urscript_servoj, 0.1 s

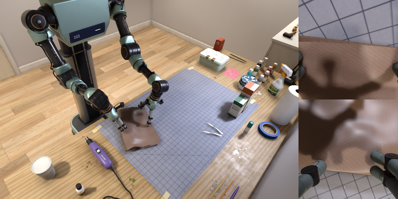R joints 15 -6 92 15 -94 20, 538 -121 59, 20 36 -91, 95 -30 9, 61, tips 0 -39 146, 12 38 147, -12 38 147. L joints 40 -12 44 11 -93 165, 557 39 19, -19 -33 -93, 91 -40 -5, 124, tips 0 71 145, 12 -71 146, -12 -70 147. Torso joints 731. Camera 1114 -515 916, -49 52 -70, 70 71 4
servoj([0.2538, -0.0982, 1.5976, 0.2654, -1.6355, 0.3484]) # right
rq_move(133) # right
set_thumb([0.000, -0.039, 0.146]) # right
set_index([0.012, 0.038, 0.147]) # right
set_middle([-0.012, 0.038, 0.147]) # right
servoj([0.6958, -0.2167, 0.7664, 0.1927, -1.6177, 2.8830]) # left
rq_move(4) # left
set_thumb([0.000, 0.071, 0.145]) # left
set_index([0.012, -0.071, 0.146]) # left
set_middle([-0.012, -0.070, 0.147]) # left
set_torso([0.731])

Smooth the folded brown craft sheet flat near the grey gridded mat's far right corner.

servoj([0.0956, -0.0926, 1.7548, 0.3925, -1.5772, 0.3503]) # right
set_thumb([0.000, -0.039, 0.145]) # right
servoj([0.7048, -0.2156, 0.7405, 0.1937, -1.6045, 2.8833]) # left
rq_move(5) # left
set_thumb([0.000, 0.072, 0.145]) # left
set_index([0.012, -0.067, 0.148]) # left
set_middle([-0.012, -0.070, 0.146]) # left
